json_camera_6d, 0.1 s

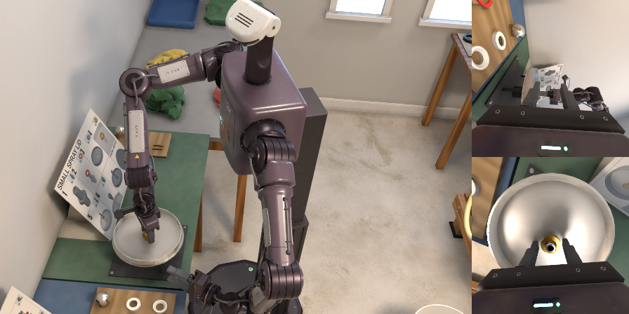R -300 263 1696, -6 72 69, -50 -62 60, 48. L -195 359 1512, -89 -35 30, 5 -72 -69, 41. Base. Camera 1476, 5 -72 -69
{"right": {"position": [-0.300, 0.263, 1.696], "rotation": [-0.862, 0.314, -0.397, -0.503, -0.621, 0.601], "gripper": 0.048}, "left": {"position": [-0.195, 0.359, 1.512], "rotation": [-0.461, 0.599, -0.655, 0.053, -0.718, -0.694], "gripper": 0.041}, "base": [0.000, 0.000, 0.000]}

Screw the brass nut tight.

{"right": {"position": [-0.300, 0.263, 1.697], "rotation": [-0.549, 0.558, -0.623, -0.834, -0.415, 0.364], "gripper": 0.048}, "left": {"position": [-0.195, 0.359, 1.512], "rotation": [-0.461, 0.599, -0.655, 0.053, -0.718, -0.694], "gripper": 0.041}, "base": [0.000, 0.000, 0.000]}
